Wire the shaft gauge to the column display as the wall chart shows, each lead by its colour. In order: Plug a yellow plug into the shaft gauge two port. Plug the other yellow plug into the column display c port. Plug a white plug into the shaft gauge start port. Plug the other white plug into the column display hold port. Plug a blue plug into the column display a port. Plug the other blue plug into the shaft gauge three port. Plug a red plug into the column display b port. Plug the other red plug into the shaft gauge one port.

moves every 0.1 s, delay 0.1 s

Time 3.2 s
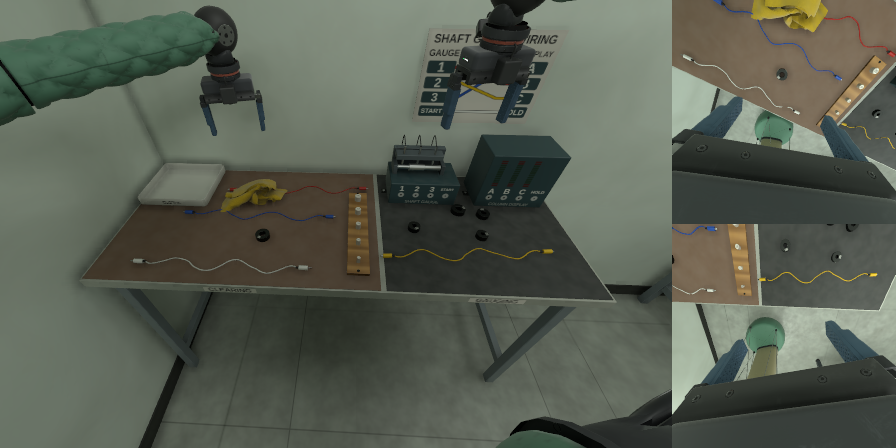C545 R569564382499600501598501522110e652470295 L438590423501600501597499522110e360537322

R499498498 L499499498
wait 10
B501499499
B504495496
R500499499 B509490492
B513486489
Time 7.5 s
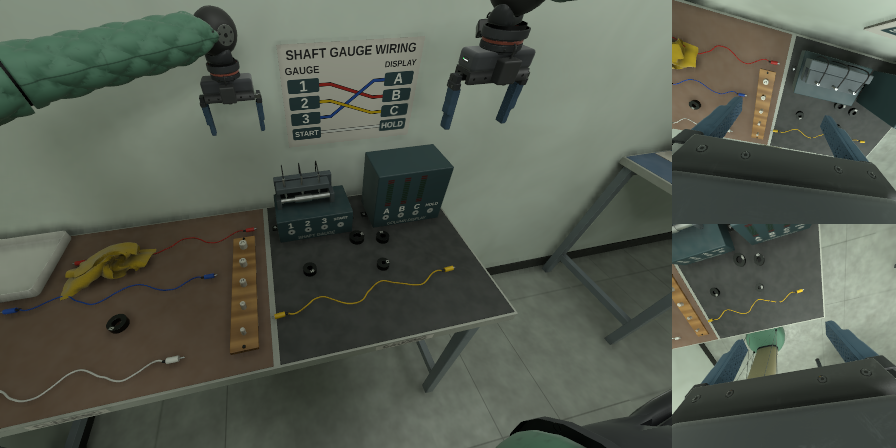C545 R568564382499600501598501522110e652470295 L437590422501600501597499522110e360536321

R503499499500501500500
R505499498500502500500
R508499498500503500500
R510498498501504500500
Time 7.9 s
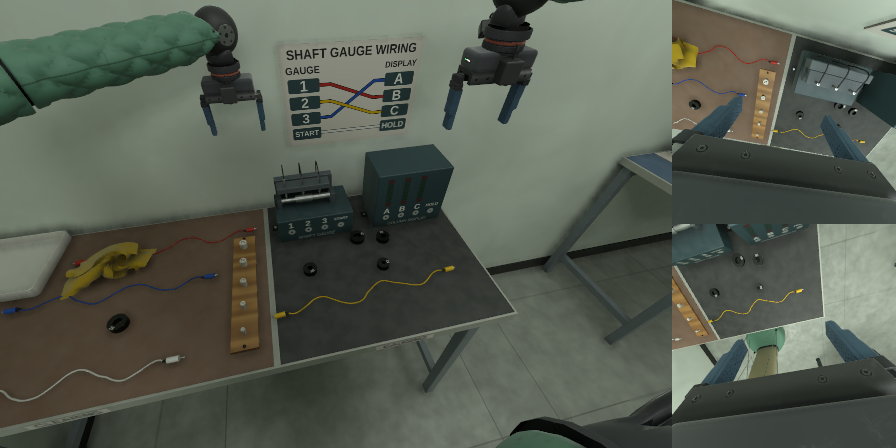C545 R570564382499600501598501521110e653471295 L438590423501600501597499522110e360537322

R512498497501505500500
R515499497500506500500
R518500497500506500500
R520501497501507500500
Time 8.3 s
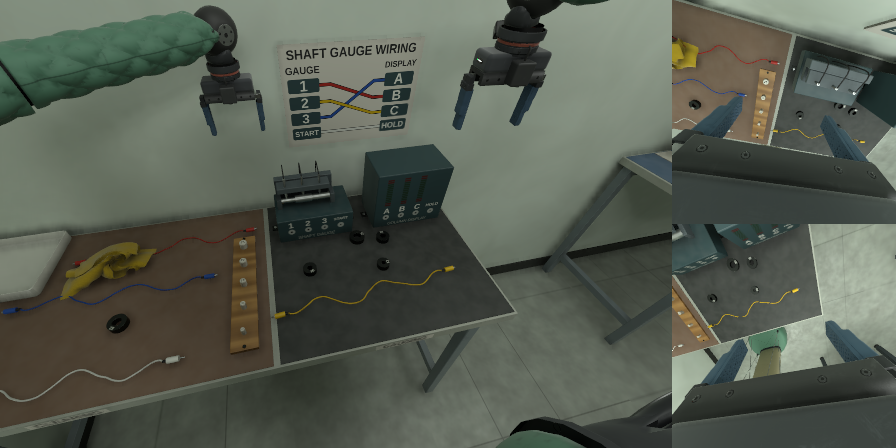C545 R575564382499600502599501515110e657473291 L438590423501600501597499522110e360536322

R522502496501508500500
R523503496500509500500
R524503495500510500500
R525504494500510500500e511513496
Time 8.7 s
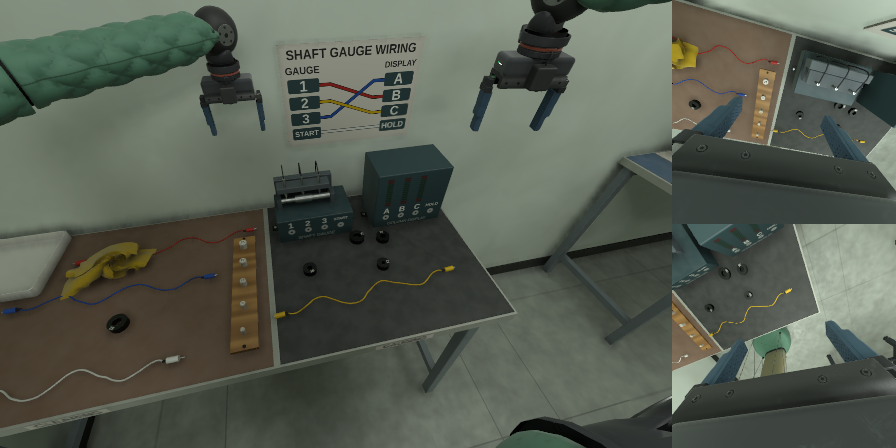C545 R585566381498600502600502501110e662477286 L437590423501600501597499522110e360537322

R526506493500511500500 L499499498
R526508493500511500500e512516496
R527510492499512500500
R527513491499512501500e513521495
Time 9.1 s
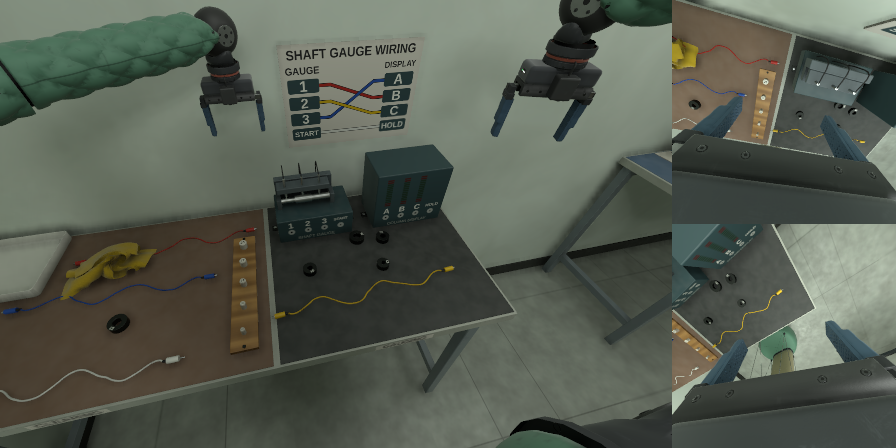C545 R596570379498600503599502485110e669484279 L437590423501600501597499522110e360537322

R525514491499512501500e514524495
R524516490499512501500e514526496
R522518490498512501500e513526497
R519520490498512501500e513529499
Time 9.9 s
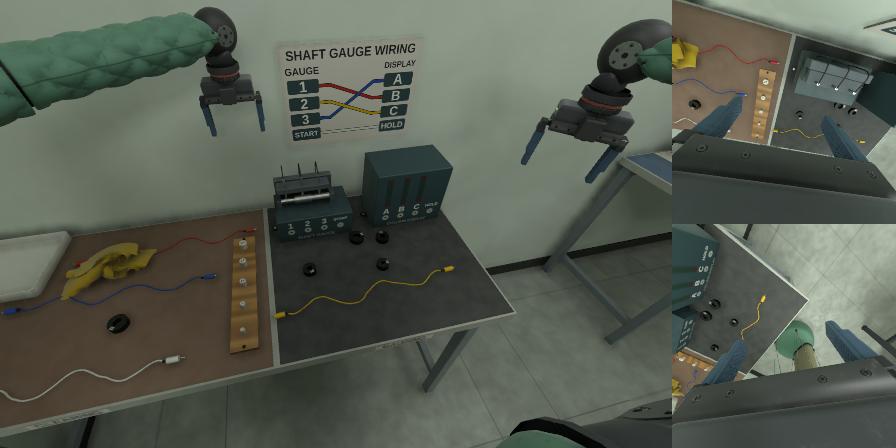C545 R614585373494600499588505452110e683506268 L437590423501600501597499522110e360537322

R504527492497511501500e511545507
R500528492497510501500e510548509
R496528493497509501500e509551511
R493527495497509501500e507551514
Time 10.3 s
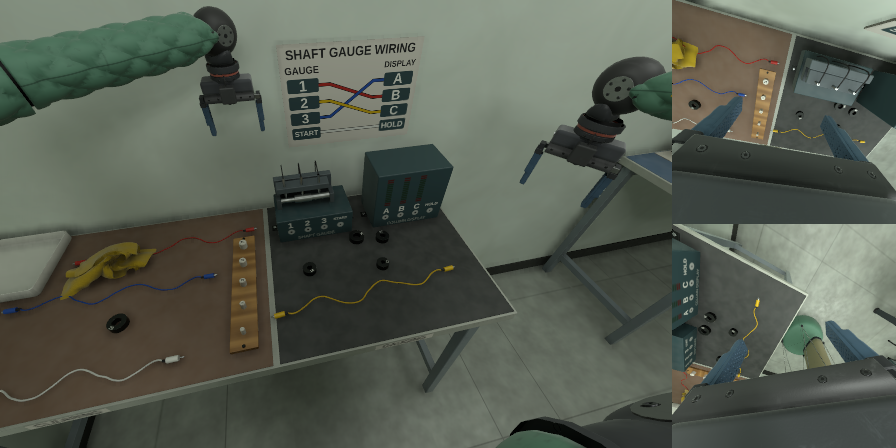C545 R617599369491599495577504436110e687519267 L437590423501600501597499522110e359537322

R489529495496508501500e505552517
R487528496496507500500e502550519
R484526498497507499500
R481525499497507499500
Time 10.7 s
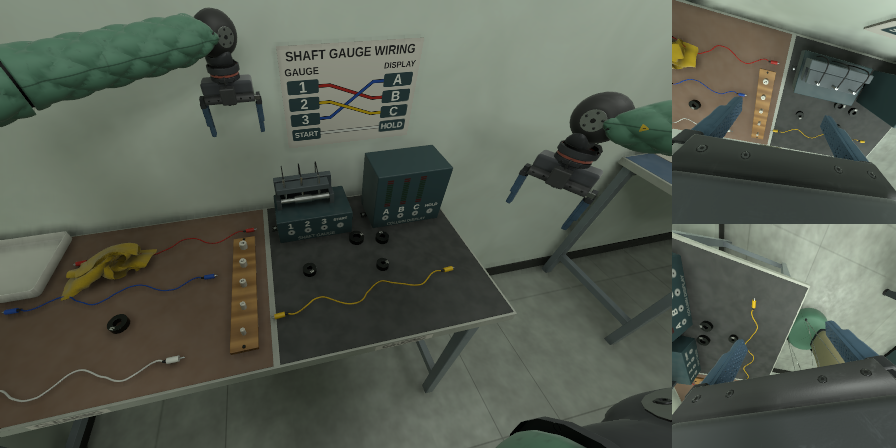C545 R613612368489599491568501427110e689536271 L437590423501600501597499522110e359537322

R479523499497506499500
R476523499497505499500
R476520500498505499500e493542526
R475519500498504498500e491535527
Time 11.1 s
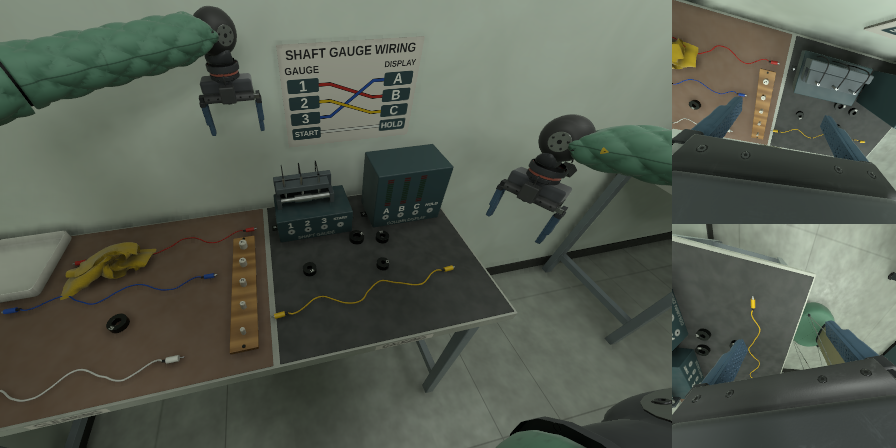C545 R604623368489599487561496421110e688550278 L437590423501600501597499522110e360537322

R471519501498504498500
R468520502498504497500e485534535
R471516503499504496500
R476512503500504495500e486520529
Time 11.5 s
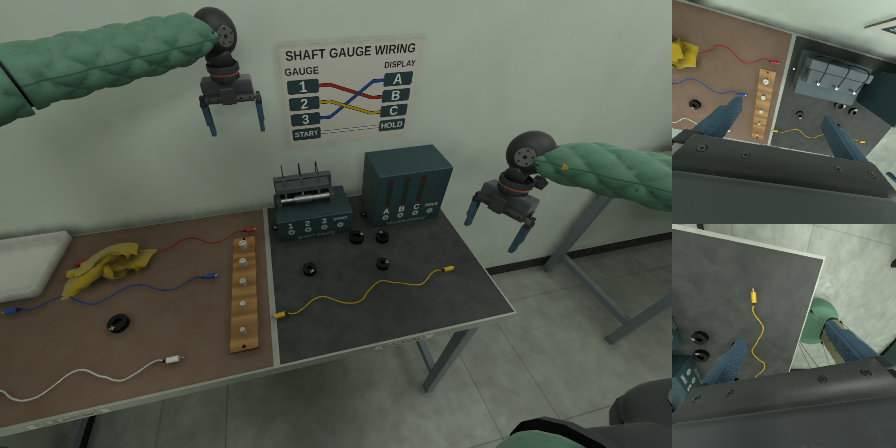C545 R592632369491598484556492418110e684562288 L437590423501600501597499522110e359537322

R480513502500503494500
R483511503501503494500e485514528
R486512503502504493500
R490511505503505491500e486509525
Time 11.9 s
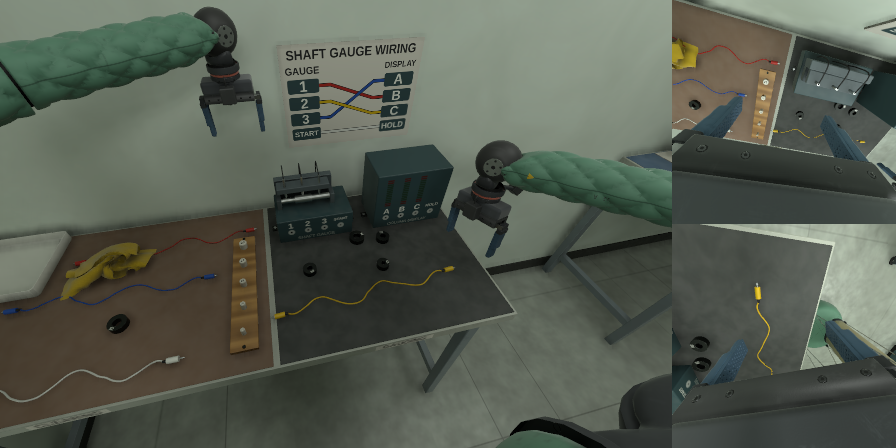C545 R583639371499599484551487415110e679568298 L437590422501600501597499522110e360537321

R494513505504505490500
R498512507506506489500e487505522
R503512506506506489500
R505509507507506489500e490502517
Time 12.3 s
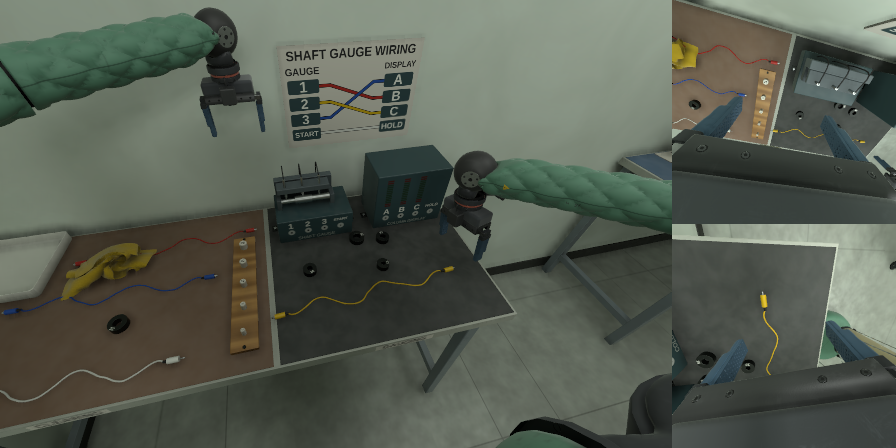C545 R581645374512599490542486410110e675570305 L437591422501600501597499522110e360537322

R507509507508506489500
R508507507508506490500e491501515
R507506506508505491500
R506503506508504492500e492500513
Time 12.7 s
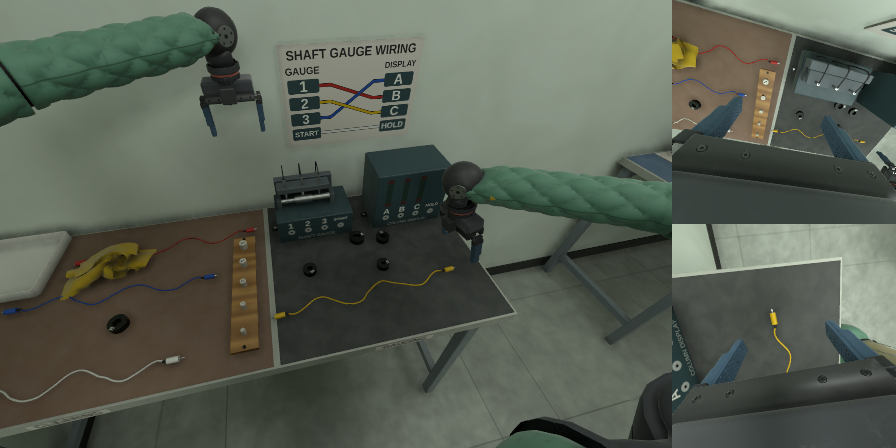C545 R583650377526597498532489406110e673570310 L437590422501600501597499522110e360537321

R506503505506504493500
R505502505506503494500e492500512
R504502504505503495500
R503500502504502496500
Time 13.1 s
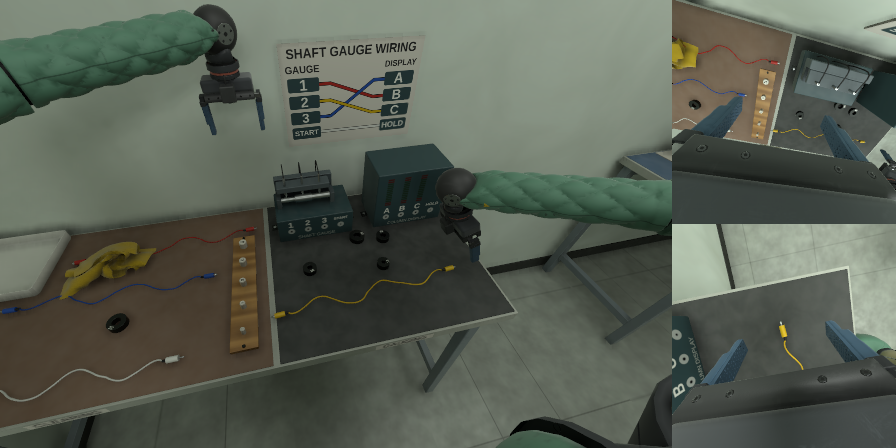C545 R586652381538592506525497403110e671568313 L437589422501600501597499522110e360536321

R503500501503501497500
R502499500502501498500
Re495500507
R499498499
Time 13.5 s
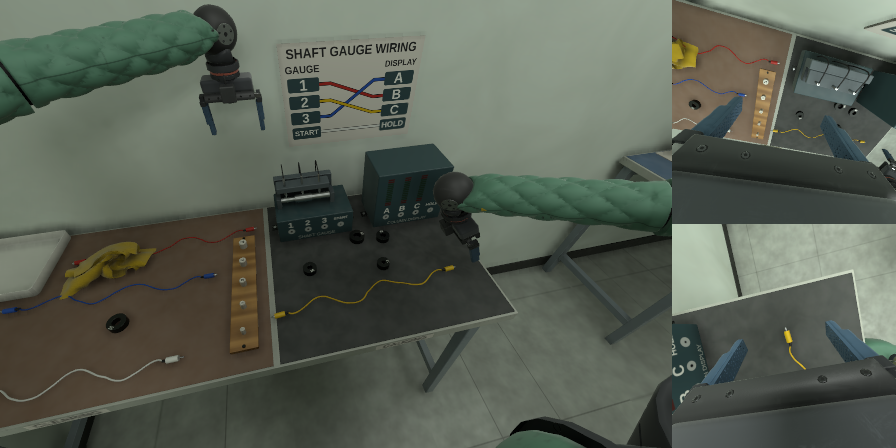C545 R588653382542590509522500402110e671568313 L437590422501600501597499522110e360536321

hold
hold
hold
hold
hold
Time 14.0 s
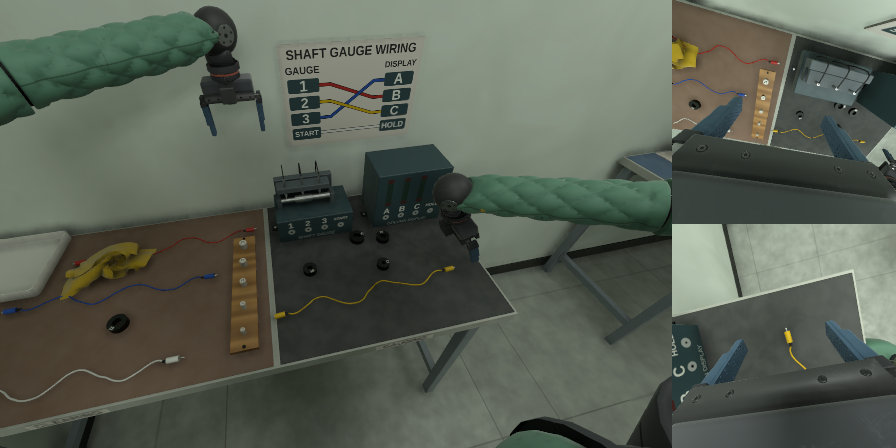C545 R588653382542590510522500402110e670568314 L437590422501600501597499522110e360537321

R499497498
R499496497
R499497498
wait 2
R499499499 L501503495500498500500
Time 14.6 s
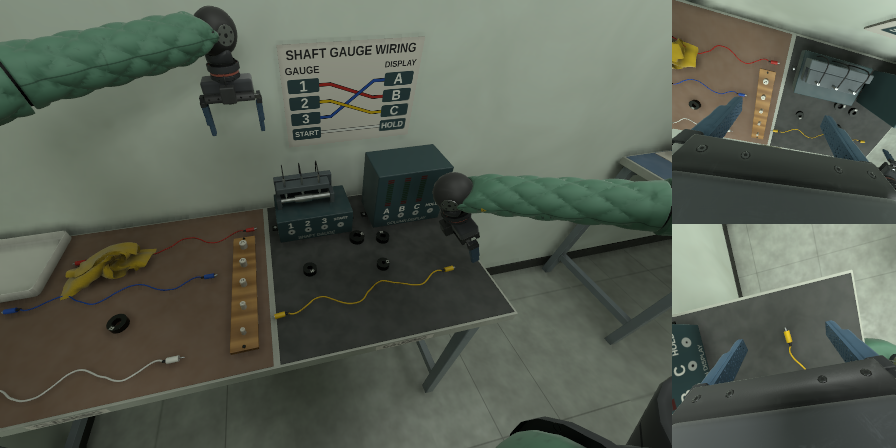C545 R588653382542590510522500402110e670568314 L437590422501600501597499522110e360537321

R499500499501500500494 L502507490500495500494
R499502498 L503513484501493501500
R499502498500500500495 L504517480501490501495
R499503498 L505521477501488501500
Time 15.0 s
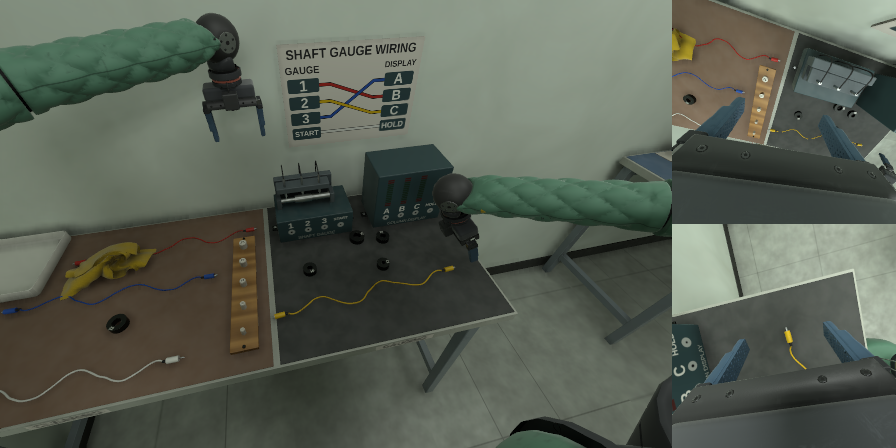C545 R588654382542590510522501402104e670568314 L439594419500600501596499529104e358538320

R498504499500500499495 L506523475501487501495
R498505499 L507524475500486501500e498510499
R499505499500500500494 L507523475500485501494
R500506499 L508524474501485501500
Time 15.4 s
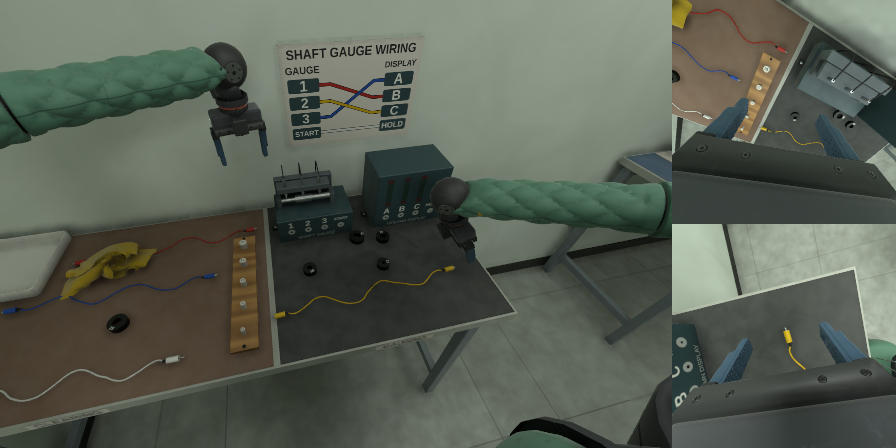C545 R587656382543590510522500402094e670569315 L442604409498600502588501547094e354542318

R499505499500500500495 L509525473501486501495
R498505499 L507525473501486501500
R499505499501500500495 L505523474501486501495
R499505499 L506522474500486500500e500513501
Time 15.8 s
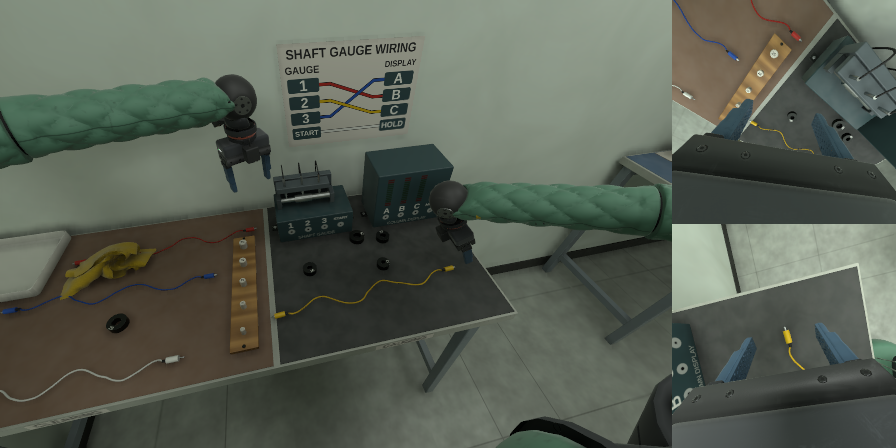C545 R587659382542590510522500402083e669570315 L446615398495600503575501566083e351546316

R498505499500500500495 L508524473500486500495
R498505499 L508524475501486501500
R499506498500500500495 L506526475501486502495e503514503
R499505498e496506506 L507525474501485501500
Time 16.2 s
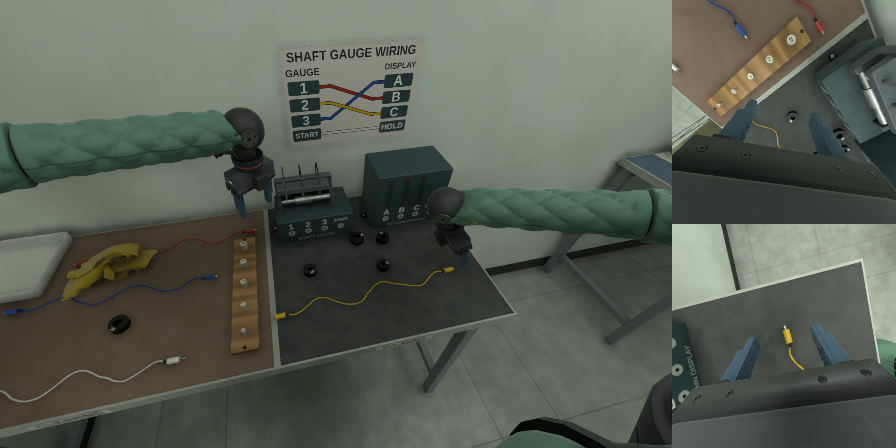C545 R587663382542590510522501402073e668572316 L449628388494600503560502580073e350553315

R499504498500500500494 L507525473501486501494
R498503500 L506526471501486501500
R498507498500500500495 L505529470500485501495
R498505499 L506528471500485501500
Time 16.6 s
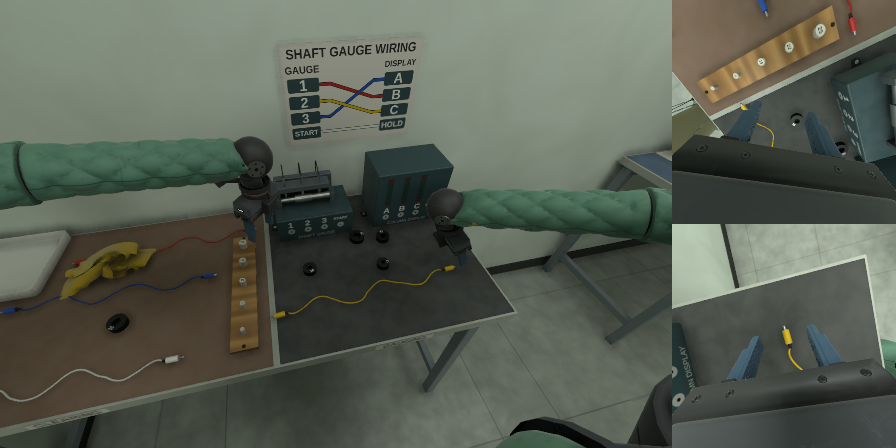C545 R587664382542590510522501402062e668572317 L452636378491600503543501590062e349556314

R499505500500500500495 L507526474501486501495
R499505500 L509527473501486501500
R499505499501499500495 L508526474501486501495e507519503
R499505498 L507524475501486501500
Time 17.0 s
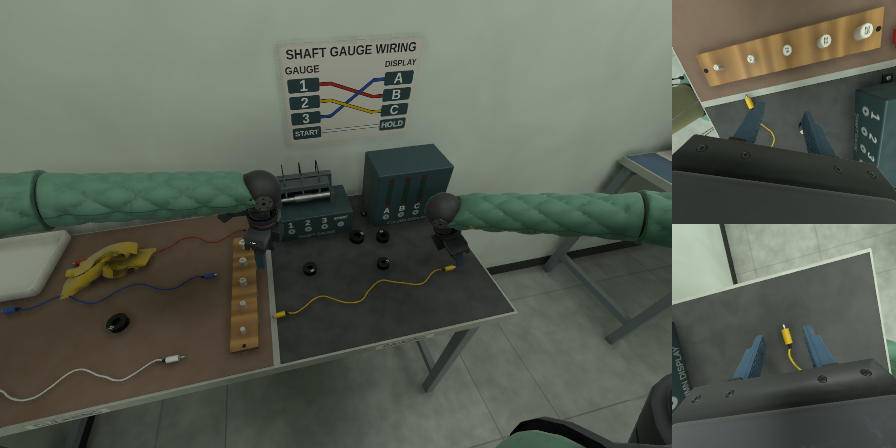C545 R586667382542590510522500402052e667573318 L455649366489599502522501598052e350565313

R499505498500500499495 L507524473501485501495
R498505498 L507525472501485501500
R497504499500500500496 L507525475501486501496
R498503499 L507519481500490500500e504541492
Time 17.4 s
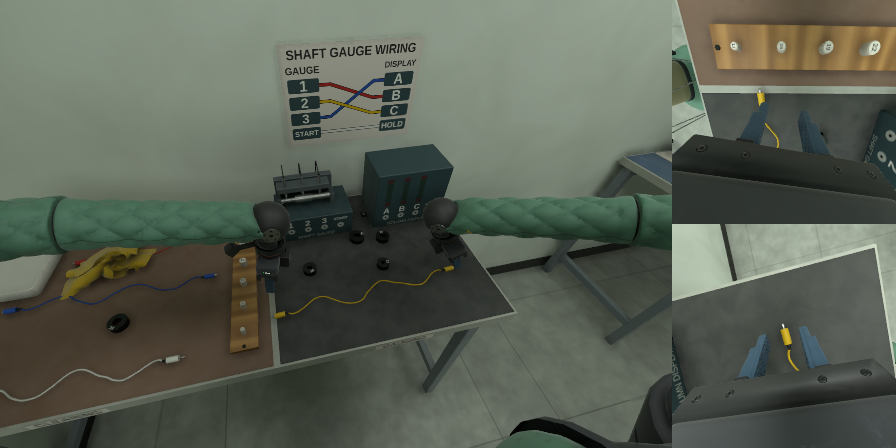C545 R586671382543590510522501402042e666575319 L459662354487599500497500600042e351574313

R499502499 L505513485500494500500e502560481
R499501499 L503509488501495501500e503569474
R498500499 L502509489501495501500e507569472
R499500499 L502509490500495500500e511564472
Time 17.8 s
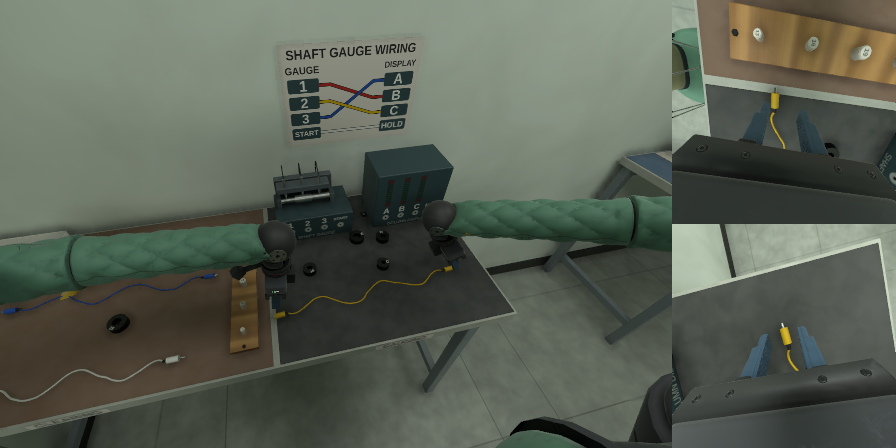C545 R586673382543590510522501403038e666575319 L462669348486599499485499599038e351596305

R500500499500500500503 L502507492500495500503e512553476
L501504495501497501500e510531487
L500501497501499501500
R499499500500500500495 L500499499500500500495
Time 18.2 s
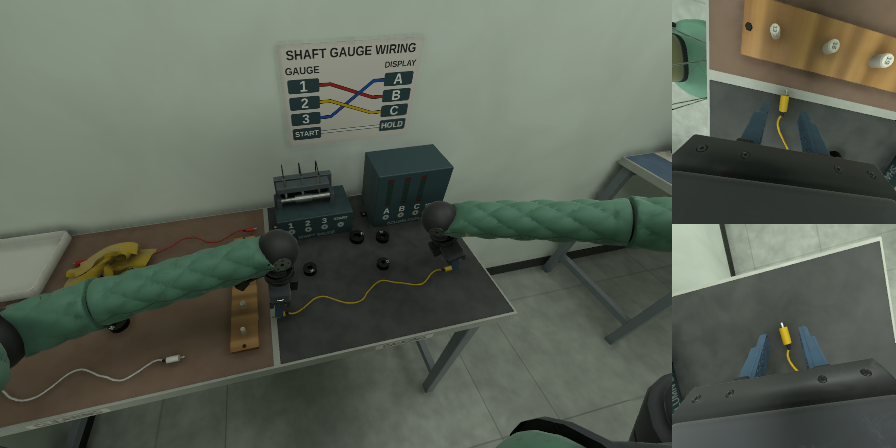C545 R586673382542590510522501403041e666576319 L463672345486599498478499598041e355618295

hold
hold
R499497498
hold
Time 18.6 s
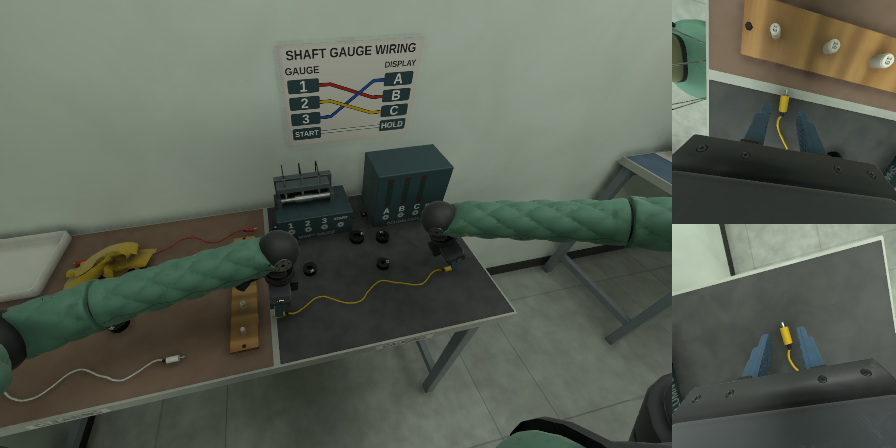C545 R585674382542590510522501403036e665576319 L463673345486599498478499598036e355618295

hold
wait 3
L499498498
hold
hold
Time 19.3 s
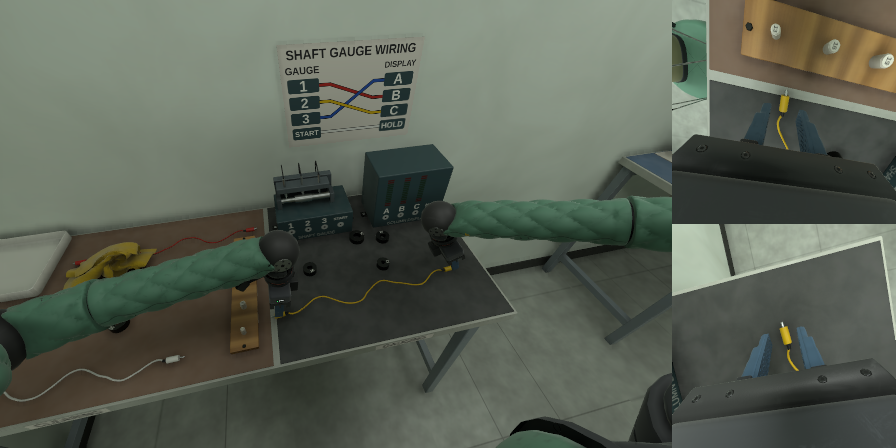C545 R585673382542590510522501403036e665576319 L463672344486599498478499598036e355618295

hold
R500500499 L500500499
R500502499501500500503 L500502498501499500503
R500503499501499500500 L500505498
R500504499500498500497 L500508499500499500497e505508498
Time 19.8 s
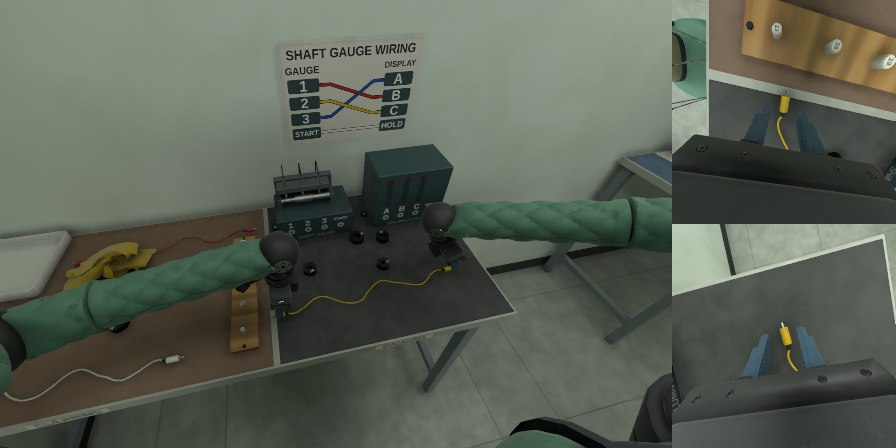C545 R586674382542590511522501403039e665576319 L463673344486599498478498597036e355618295

R500506500500498500500 L500509500500499500500
R499507500500498500496 L500510499500499500492e507512497
R499508499500498500500 L500511499500498500500
R500508499500498500500 L500512499
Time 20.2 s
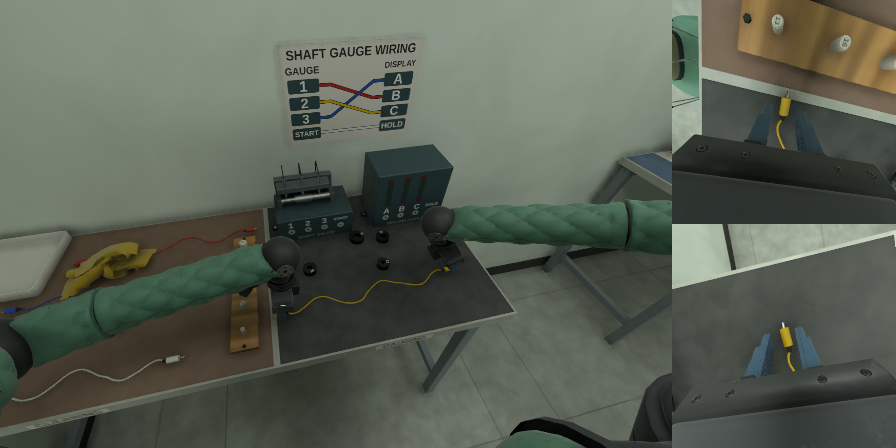C545 R586678383542590512525501403031e665577320 L463678345485599498476499597031e356622293

R500507499500498500500 L499510500501499500500e506509497
R500506498500498500500 L500509499501499500500
R500504498 L500506499500499500500
R499502498500499500500 L500504499500499500500
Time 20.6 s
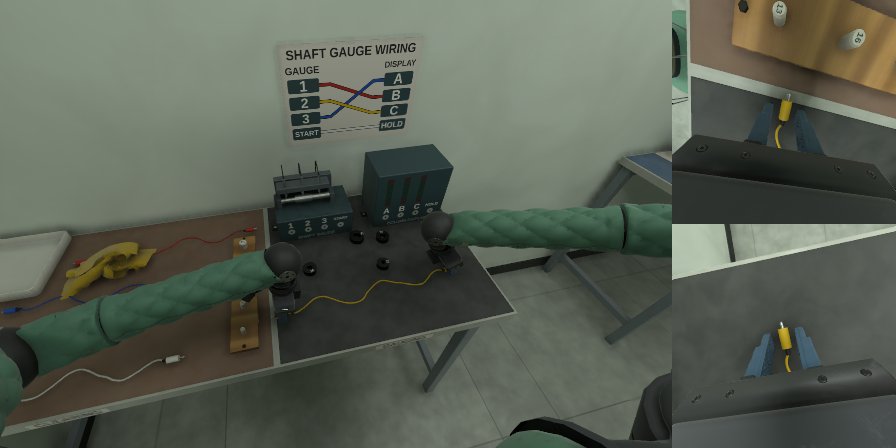C545 R586681383542590513528501404031e664578320 L463683345485599498474498597031e357626291

R499500499 L499501499
hold
hold
hold
R499499498501500500493 L500500499500500500493
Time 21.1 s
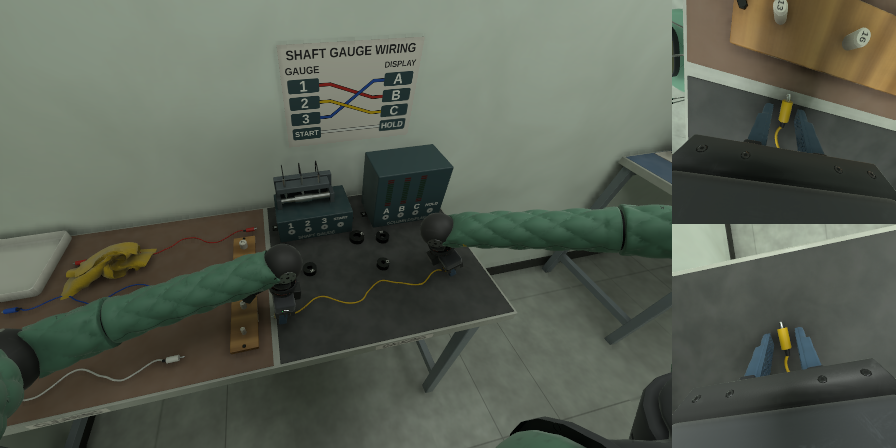C545 R586682383541590513529501404031e664579320 L463684345485599498473498596031e358626290

R499499498501500500469 L500501499500500500469
hold
R500499499
hold
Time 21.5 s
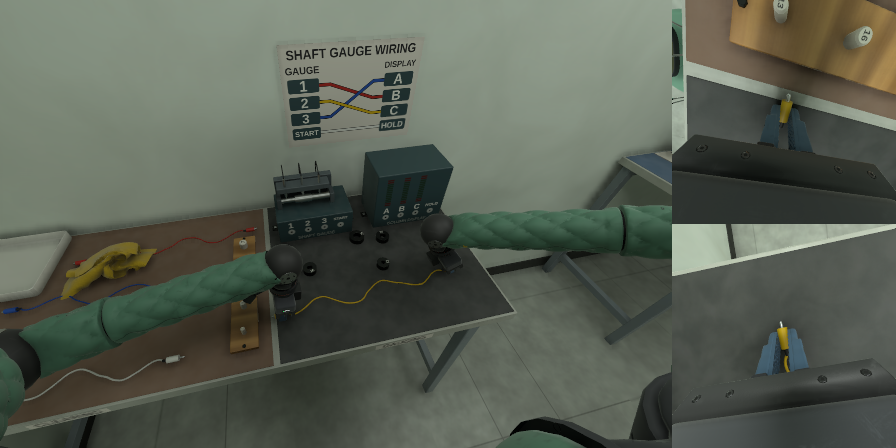C545 R586682382541590514529501404012e664579320 L463684345485599498473498596012e358627290

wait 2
R499494499500499500500 L500495499500501500500
R498488498 L501489499500502500500
R496481497500497500500 L502481500500504500500
R495476496499496499500 L504476500500505500500
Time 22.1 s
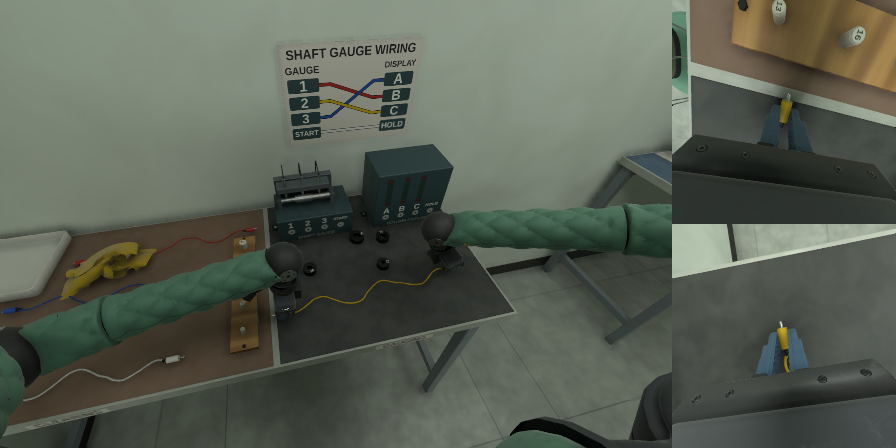C545 R586679382541590514530501405012e665578319 L464681345485599498476499597012e358626291

R496471495499495499500 L505471500500507500500
R498468496500493500500 L505469501500510500500
R498467498500491500500 L506468504500512499500
R496468499500490500500 L507469507500513500500e505482519
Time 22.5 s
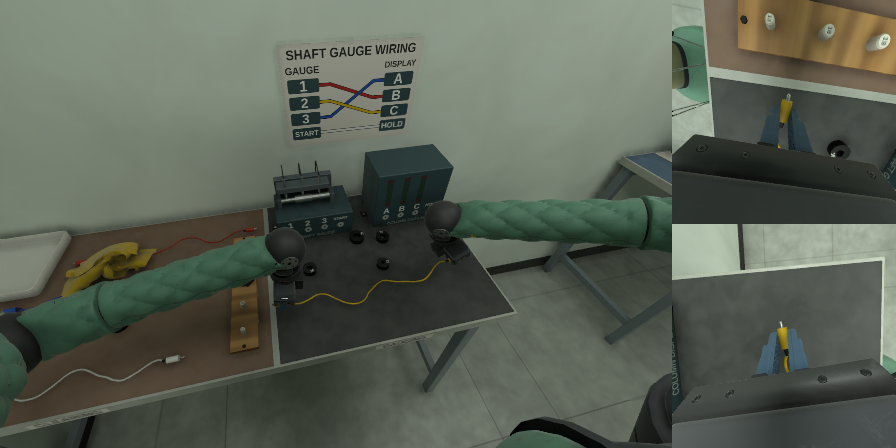C545 R585667381540590518539501408012e668574317 L466669346485599500488498599012e358622295

R495468500500489500500 L506469510500514500500
R495468501500487500500 L506469512500514500500
R495472501500487500500 L506473512500514500500
R496474503500488500500 L506475512500515500500
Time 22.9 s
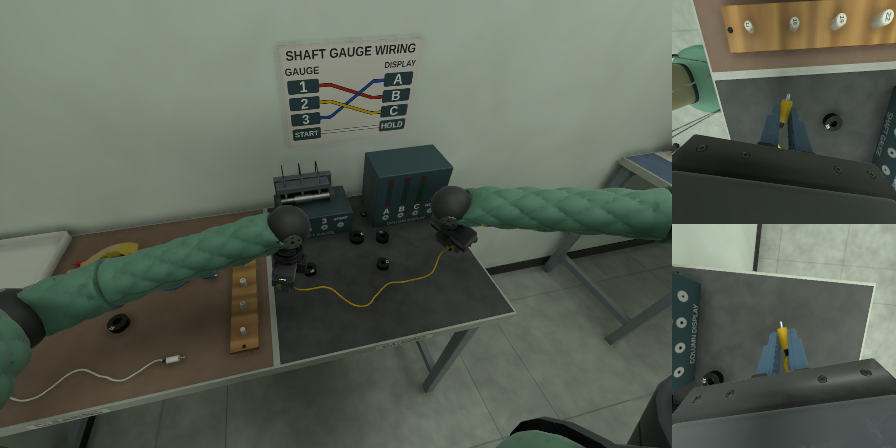C545 R583654381536590525556501417012e671569313 L469656351486599503509498600012e360614303

R494477503500488500500 L506476513500514500500e506479518
R491479503500487499500 L505478515500514500500e503470521
R491481504500487500500 L504482515500515500500e502465521
R493483505500487500500 L504485515500515499500
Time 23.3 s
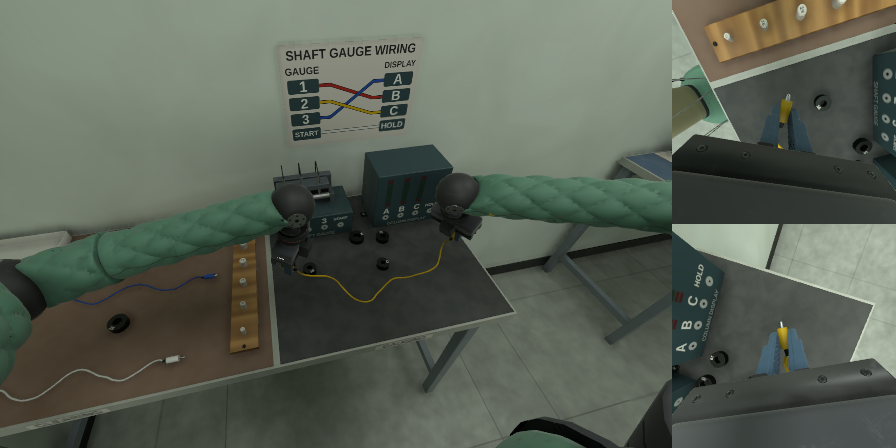C545 R580645383531590531571500429012e673565311 L472647358486599506532499595012e361604311

R495487504500487500500 L504488515500514499500
R494490504501486500500 L505491514500514500500e507488511
R493493504501486500500 L505494514501515500500
R493497504500486500500 L506498514500515500500
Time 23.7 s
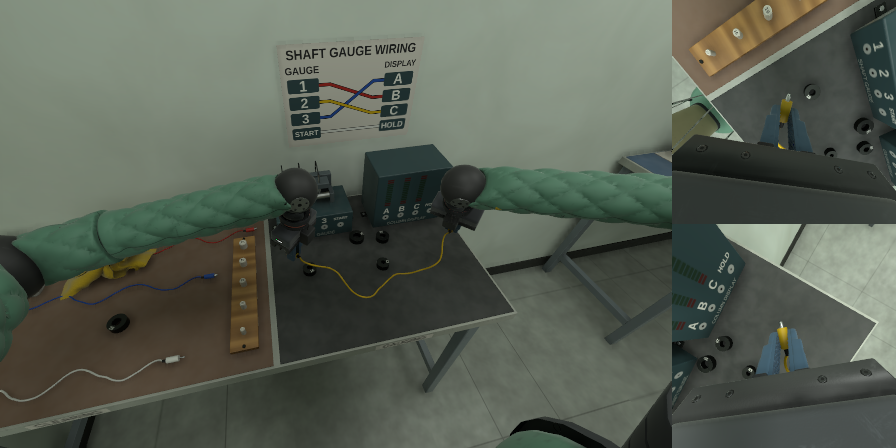C545 R579640386524590537584500445012e674563309 L474642364488599509552499585012e362595316

R493499503500486500500e499497502 L505501514500514500500
R493499504500485500500 L505503515501515500500
R493500504500485500500 L504504514501515499500
R493500503500486501500 L504504514500515499500
